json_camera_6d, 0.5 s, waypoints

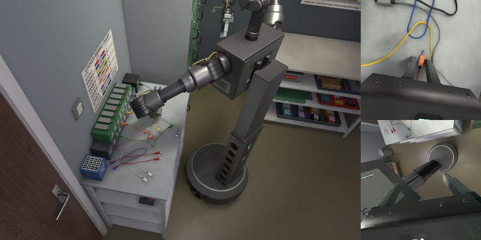R 270 -536 1578, -12 95 29, 1 -30 96, 110. L -182 -34 1737, -2 25 97, 100 7 0, 26. Base. Camera 1348, 5 -63 -77
{"right": {"position": [0.270, -0.536, 1.578], "rotation": [-0.992, -0.118, -0.031, 0.006, -0.295, 0.955], "gripper": 0.110}, "left": {"position": [-0.182, -0.034, 1.737], "rotation": [0.069, -0.967, 0.246, 0.998, 0.070, -0.002], "gripper": 0.026}, "base": [0.000, 0.000, 0.000]}

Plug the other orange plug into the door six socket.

{"right": {"position": [0.269, -0.536, 1.578], "rotation": [-0.993, -0.118, -0.031, 0.006, -0.295, 0.955], "gripper": 0.110}, "left": {"position": [-0.182, -0.035, 1.734], "rotation": [0.061, -0.968, 0.243, 0.998, 0.065, 0.005], "gripper": 0.000}, "base": [0.000, 0.000, 0.000]}
